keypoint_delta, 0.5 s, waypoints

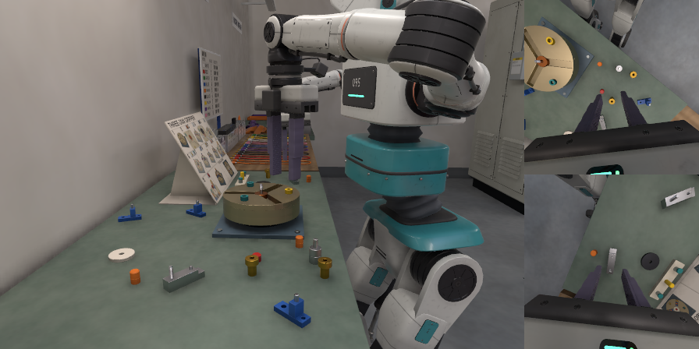R 113 272 1354, 1 100 0, -97 1 -24, 48. L 43 168 693, 0 100 0, 64 0 -77, 44. Base. Camera 1192, 0 24 97, 100 1 0

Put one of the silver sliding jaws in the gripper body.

R501556500493501498502500500 L500500500 B500500500
